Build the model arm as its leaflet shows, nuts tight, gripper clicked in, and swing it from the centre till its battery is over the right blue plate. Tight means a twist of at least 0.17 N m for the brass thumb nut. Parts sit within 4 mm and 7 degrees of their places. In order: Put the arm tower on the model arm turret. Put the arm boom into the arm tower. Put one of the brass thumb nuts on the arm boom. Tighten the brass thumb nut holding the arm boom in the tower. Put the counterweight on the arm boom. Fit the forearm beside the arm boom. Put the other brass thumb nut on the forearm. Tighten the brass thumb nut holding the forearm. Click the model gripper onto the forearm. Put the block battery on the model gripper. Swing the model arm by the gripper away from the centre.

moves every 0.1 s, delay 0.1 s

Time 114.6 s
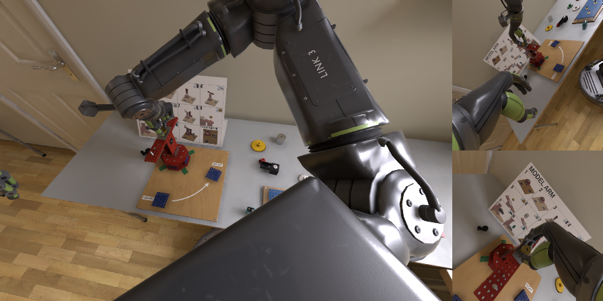C555 R445591339500600499493501600017t514531624i524562625m507564625r490543556l478542551e519513332 L382572273500600501442501418040t515481625i523426625m506425626r490460566l479461560e375546184 E470555

R502500500501554499500t508517495
R502500500500540499500t511516496m500492497e470511487
R501500500500518499500t511510497i498494498m500498499
Rt505505499i498496499m500501501r500501499l500501499
R502500501501501500500t502502500i499497499m500503501r499500500l501500500
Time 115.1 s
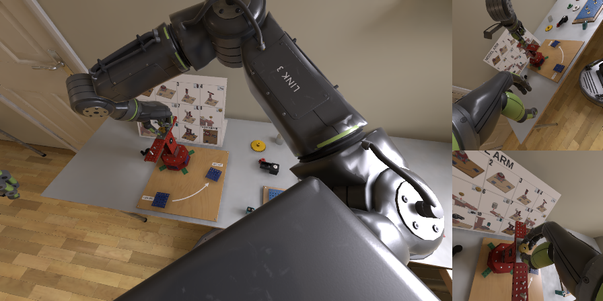C555 R445591339500600500556500583014t516533624i524565626m506559624r490543556l478542551e503518327 L382572273500600501442501418040t515481625i523426625m506425626r490460566l479461560e375546184 E470555

Rt501504499i499496499m500502501r500499501l501499501
hold
R500501501t501503499i500498499m500499499r500501500l500501500
R500501502500499500500t501500500i500501500m500499500r500501499l500501499
R501501502500497500500t501498500i500503500m500501500
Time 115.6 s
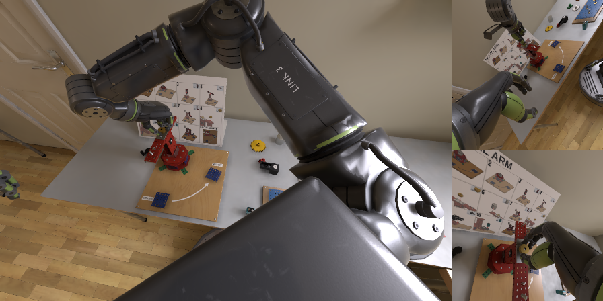C555 R445591339500600500556500583017t515531624i524564625m506561624r490543557l478542552e503518327 L382572273500600501442501418040t515481625i523426625m506425626r490460566l479461560e374546184 E470555

R502500501500495500500t501496500i500505500m500504500
R502499501500481500500t501494500i500506500m500507500r500499502l500499501
R501499501500460500500t501494500i500506500r500497503l501497503
R501498500500447500500i500501500m500504501r500498506l500499504e536489514
R502497498500443500500t500499500i500499500r500499504l500499503
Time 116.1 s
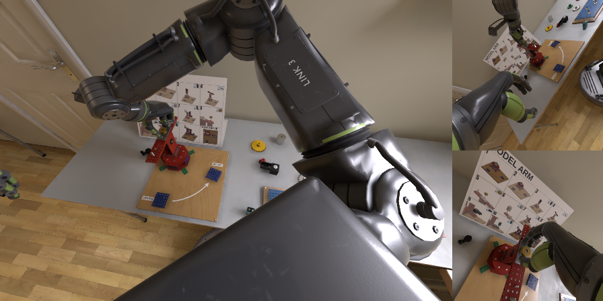C555 R445591339500600499518501598030t515524624i524571625m506568624r490541559l478540553e509516329 L382572273500600501442501418040t515481625i523426625m506425626r490460566l479461560e375546183 E470555

R502497498501443500500i500498500e546498516
R501498499500444501500r500500502l500500502
R500498499500447501500m501500500e543509513
R501499500501453501500r500500502e533507508
R501499500501458500500r500500502l501500502e524505505
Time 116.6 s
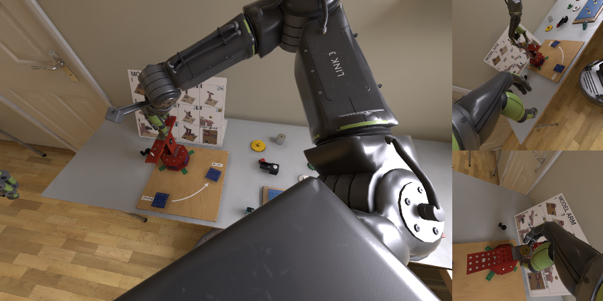C555 R444590338500600499425501566030t516524624i524569625m506569625r490540563l478540557e533516337 L382572272500600501442501418040t515481625i523426625m506425626r490460566l479461560e374546183 E470555

R501498500500462500500r500500502
R501498501499465501500r500500502
R501498501499467501500l500500501e509517506
R502499501500468501500l500499501
R501499500501467501500
